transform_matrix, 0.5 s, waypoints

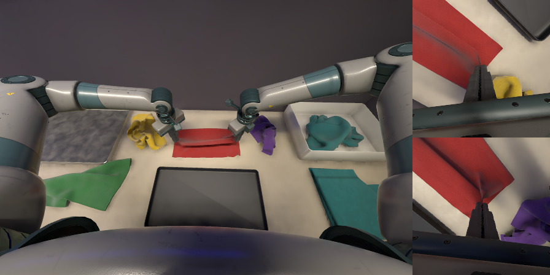R 538 -138 76, 9 0 -100, 64 -77 6, 2. L 527 166 74, 6 0 -100, -73 68 -4, 2. Base. Camera 127 2 679, 56 2 -83, 3 -100 0
right matrix: 0.764 0.639 0.093 0.538 0.642 -0.767 -0.003 -0.138 0.069 0.062 -0.996 0.076; gripper: 0.002
left matrix: -0.678 -0.733 0.058 0.527 -0.734 0.679 -0.001 0.166 -0.038 -0.043 -0.998 0.074; gripper: 0.002
base: 0.000 0.000 0.000

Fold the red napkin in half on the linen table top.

right matrix: 0.739 0.666 0.103 0.528 0.670 -0.742 -0.001 -0.139 0.076 0.069 -0.995 0.067; gripper: 0.006
left matrix: -0.687 -0.724 0.064 0.517 -0.725 0.688 -0.002 0.166 -0.042 -0.047 -0.998 0.065; gripper: 0.003
